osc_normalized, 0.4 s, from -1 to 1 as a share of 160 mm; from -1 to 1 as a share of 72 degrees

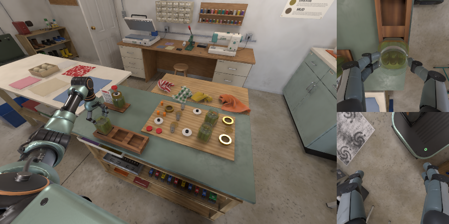R 52 -300 639, -18 -4 -98, 61 78 -15, 126, tips 0 -75 146, 12 74 147, -12 74 147. L 492 616 1012, 0 0 -100, -100 6 0, 56, tips 0 39 145, 12 -34 146, -12 -34 146. Base. Camera 129 33 1588, 67 26 -69, 37 -93 0

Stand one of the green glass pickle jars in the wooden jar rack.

[0.000, 0.000, 0.000, 0.000, 0.000, 0.000, -1.00, 0.000, 0.000, 0.000, 0.000, 0.000, 0.000, 0.000, 0.000, 0.000, -0.007, -0.005, -0.066, 0.000, 0.000, 0.000, 0.35, 0.000, 0.000, 0.000, 0.000, 0.000, 0.000, 0.000, 0.000, 0.000, 0.000, 0.000, 0.000]
